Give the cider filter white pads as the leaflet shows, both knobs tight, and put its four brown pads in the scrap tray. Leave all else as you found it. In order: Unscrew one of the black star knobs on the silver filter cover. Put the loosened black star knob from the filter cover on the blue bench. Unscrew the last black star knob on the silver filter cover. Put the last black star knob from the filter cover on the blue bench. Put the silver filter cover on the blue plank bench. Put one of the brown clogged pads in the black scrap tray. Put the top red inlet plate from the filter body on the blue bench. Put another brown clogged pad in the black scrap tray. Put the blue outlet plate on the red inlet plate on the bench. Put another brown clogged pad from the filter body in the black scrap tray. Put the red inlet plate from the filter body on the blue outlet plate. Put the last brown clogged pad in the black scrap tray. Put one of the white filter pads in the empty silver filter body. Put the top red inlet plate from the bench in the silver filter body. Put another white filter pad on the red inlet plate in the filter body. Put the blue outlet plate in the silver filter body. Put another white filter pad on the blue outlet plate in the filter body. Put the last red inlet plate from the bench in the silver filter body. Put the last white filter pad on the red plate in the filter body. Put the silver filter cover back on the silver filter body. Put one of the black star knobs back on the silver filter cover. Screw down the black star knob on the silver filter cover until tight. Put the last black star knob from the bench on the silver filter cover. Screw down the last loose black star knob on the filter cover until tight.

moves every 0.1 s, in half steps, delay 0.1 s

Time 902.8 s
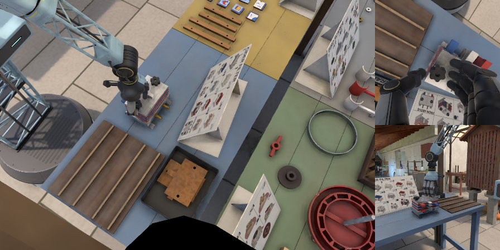C566 R453772396500600500509500600052t500461676i530537678m500537678r470536678e377616395

R500502500t500509500i500491500m500491500r500491500
Rt500511500i500489500m500489500r500489500
R498502499500520500500t500502500i500499500m500499500r500499500
R498502499500562500500t500509498i500497499m500497499r500496499e505494537
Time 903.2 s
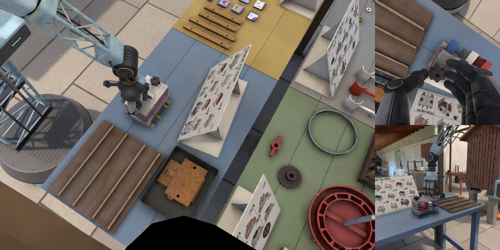C566 R453772395500600500513500599035t500470676i530527678m500528678r470526678e377616396

R497500501500596500500t500513495i500495498m500494498r500495498
R499500502498612499500t500517495i500492498m500490498r500492498
R499498502498614499500t500518494i500492498m500489497r500493498
R501498503500614500500m500488497r500495499
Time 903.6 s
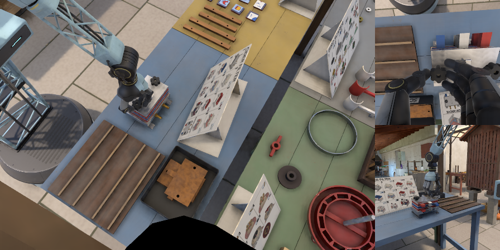C566 R452772395500600500575500566033t500473675i530521676m500529678r470521676e379615407

R501498503500612500500t500518494i500495499m500485496r500495499
R504498502500612500500
R504498502499612502500t500516495
R504498502499614502500
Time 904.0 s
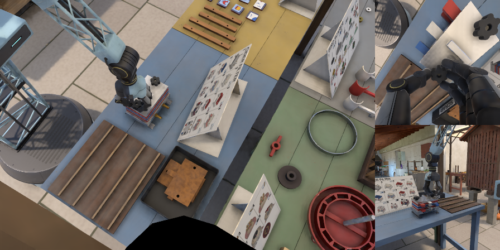C566 R452772396500600500600500493032t500474675i530517675m500530678r470516675e381615417

R502498501500614500500t500514496i500500501m500485497
R503498499498612499500t500513496i500501501m500486497r500501501e511510564
R501498498499610502500t500511496i500502501
R501500498499608502500t500509497i500502501m500489498r500502501
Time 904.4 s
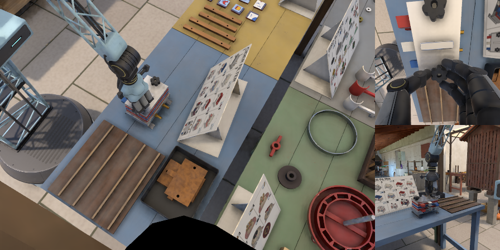C566 R453772397500600500572500431032t500474675i530517676m500530678r470517675e382616426

R499500497500608500500t500508497i500503501m500490498r500502501
R497500497500608500500t500507498i500503501r500503501
R497500497499608502500t500506498m500489498
R499500497499608502500t500506498i500501500m500488497r500501500
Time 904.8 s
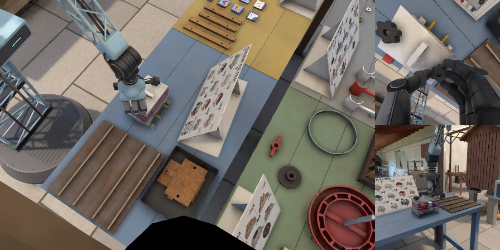C566 R453772397500600501504501400032t500475675i530520677m500530678r470519676e384619437

R498500499500608500500e512526560
R498502499500606500500
R498502499500604500500
R498502499499602502500t500508498i500499500
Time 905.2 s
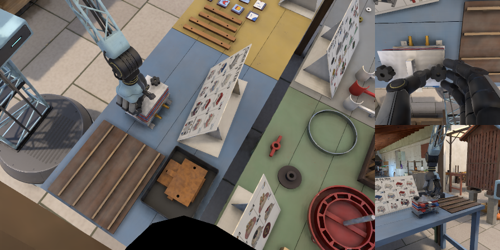C566 R454772396500600500435501424032t500474675i530520676m500529678r470519676e387624448

R498500499499602502500
R497502501499602502500
R497502501500600500500
R496502500500598500500e509536548
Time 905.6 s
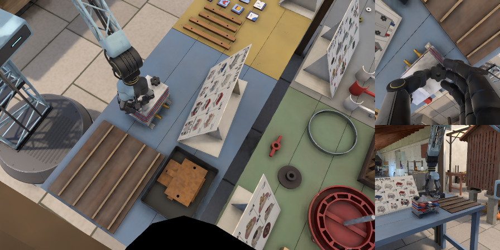C566 R454772396500600500400500494031t500474675i530520676m500528678r470519676e389631460

R497502501500598500500
R497502501500596500500
R497502501502572501500t500507498i500501500m500490497
R497502503501536503500
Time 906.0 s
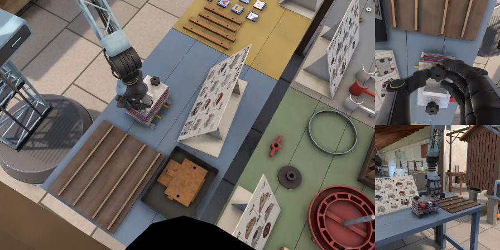C566 R454772395501600500416501554031t500473676i530520676m500528678r470519676e390637467

hold
hold
R497502503500498500500m500491498
R498500504t500504499m500496499
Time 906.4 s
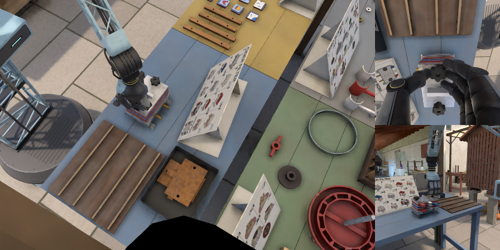C566 R454772395500600500419500558031t500473676i530520676m500528678r470519676e391638468

R498498504t500499500m500501500
R498496504i500501500r500501500
R497492501502492501500m500501500
R499488502502460501500t500500499i500502500m500501500r500502500
